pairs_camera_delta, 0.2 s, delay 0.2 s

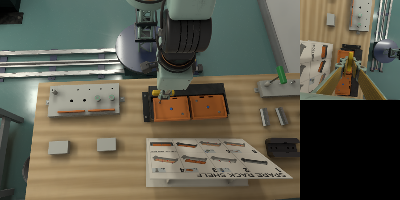R 48 -29 724, -6 32 94, -1 -95 32, 17. Base. Camera 871, 6 -32 -94

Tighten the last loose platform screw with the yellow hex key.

position x=+0 y=-1 z=-2 rotation rx=+0.0 ry=+0.2 rz=-0.2 grip=-17 | base forward=+0 left=+0 turn_left=+0.0
